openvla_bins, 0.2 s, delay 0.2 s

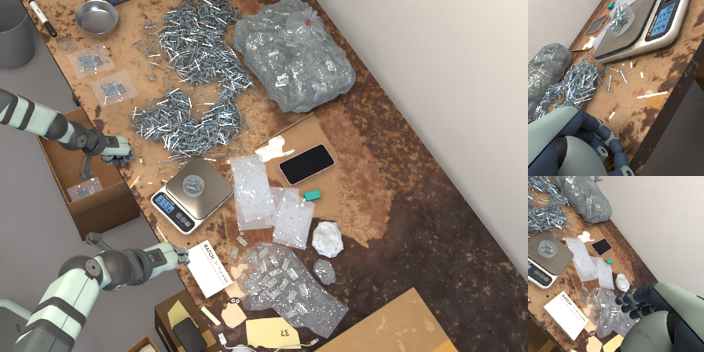R -212 178 1268, -16 40 90, 84 -43 33, 81, tips 13 -10 103, 18 89 104, 3 89 105, -11 90 102. L -378 -38 1643, -16 40 90, -92 26 -27, 0, tips 15 -33 90, 16 -44 91, 5 -37 61, -9 -34 54. Camera 2278, 15 -40 -90

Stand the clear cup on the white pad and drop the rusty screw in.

128 128 128 128 128 128 255 128 128 128 128 128 128 128 128 128 128 128 128 129 126 125 128 128 128 0 128 128 128 128 128 128 128 128 127 128 128 127
